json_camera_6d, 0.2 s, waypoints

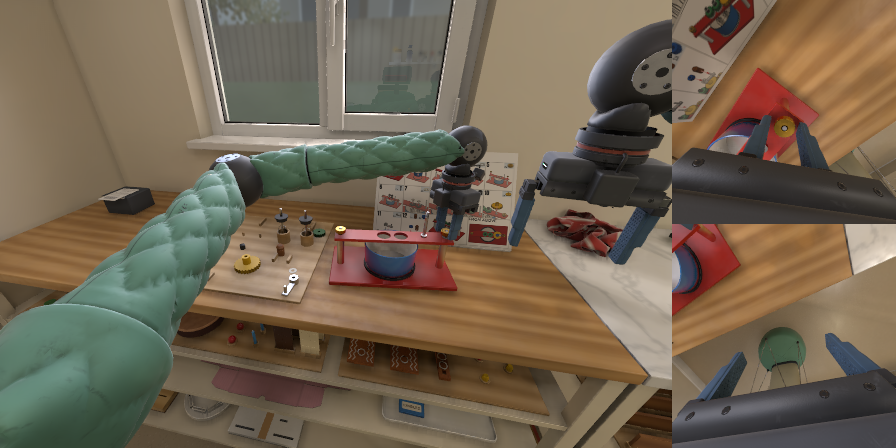R 320 28 371, 1 88 47, 93 17 -33, 110. L 280 17 673, 1 88 48, 33 44 -83, 36. Base. Camera 464, -1 -88 -48
{"right": {"position": [0.320, 0.028, 0.371], "rotation": [0.370, -0.443, 0.817, 0.929, 0.171, -0.328], "gripper": 0.110}, "left": {"position": [0.280, 0.017, 0.673], "rotation": [0.942, -0.170, 0.289, 0.335, 0.445, -0.831], "gripper": 0.036}, "base": [0.000, 0.000, 0.000]}

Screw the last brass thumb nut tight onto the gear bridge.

{"right": {"position": [0.320, 0.028, 0.371], "rotation": [0.370, -0.443, 0.816, 0.929, 0.171, -0.328], "gripper": 0.110}, "left": {"position": [0.279, 0.016, 0.673], "rotation": [0.942, -0.166, 0.291, 0.335, 0.445, -0.830], "gripper": 0.034}, "base": [0.000, 0.000, 0.000]}
